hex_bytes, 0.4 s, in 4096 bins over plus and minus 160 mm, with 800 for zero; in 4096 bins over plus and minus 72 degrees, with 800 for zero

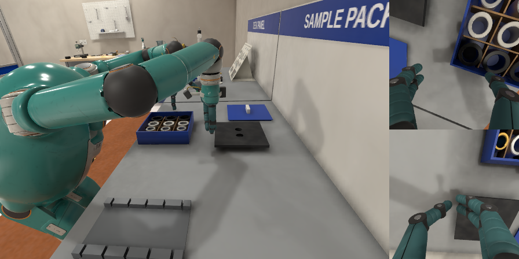R 39 293 618, 0 100 0, -4 0 100, 7, tips 0 -13 145, 12 11 147, -12 11 147. L -44 301 911, 18 98 2, -97 18 -14, 119, tips 0 69 146, 12 -67 146, -12 -67 147. Base. Camera 1247, -2 43 90, 100 5 0

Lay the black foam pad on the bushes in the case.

6A3C4887E800800800F2580080080080080080080080080048A4A88467567F17650D1800800800800800800800800800800800800
